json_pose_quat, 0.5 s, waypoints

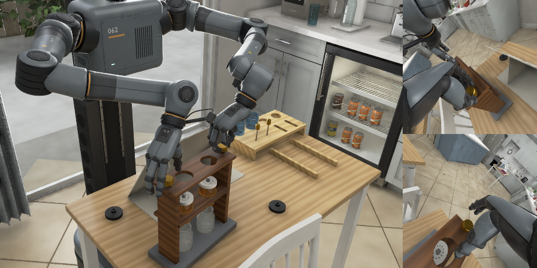R 586 -202 307, 0 0 -100, 38 -93 0, 96, tips 17 -12 122, 29 104 124, 6 103 125, -13 40 67. L 555 27 305, 0 0 -100, 10 100 0, 21, tips 16 -27 123, 25 -64 124, 6 -65 125, -14 -43 56. Base. Camera 1259 -703 937, -64 58 -51, 66 75 3
{"right": {"position": [0.586, -0.202, 0.307], "rotation": [0.002, 0.982, 0.191, 0.001], "gripper": 0.096, "thumb": [0.017, -0.012, 0.122], "index": [0.029, 0.104, 0.124], "middle": [0.006, 0.103, 0.125], "ring": [-0.013, 0.040, 0.067]}, "left": {"position": [0.555, 0.027, 0.305], "rotation": [0.001, 0.049, 0.999, -0.001], "gripper": 0.021, "thumb": [0.016, -0.027, 0.123], "index": [0.025, -0.064, 0.124], "middle": [0.006, -0.065, 0.125], "ring": [-0.014, -0.043, 0.056]}, "base": [0.000, 0.000, 0.000]}

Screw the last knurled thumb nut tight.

{"right": {"position": [0.589, -0.198, 0.309], "rotation": [-0.003, 0.967, 0.253, -0.001], "gripper": 0.077, "thumb": [0.017, 0.000, 0.124], "index": [0.028, 0.089, 0.125], "middle": [0.006, 0.094, 0.124], "ring": [-0.013, 0.040, 0.066]}, "left": {"position": [0.554, 0.026, 0.305], "rotation": [0.001, 0.054, 0.999, -0.001], "gripper": 0.006, "thumb": [0.013, -0.052, 0.115], "index": [0.024, -0.050, 0.121], "middle": [0.006, -0.052, 0.120], "ring": [-0.013, -0.043, 0.056]}}
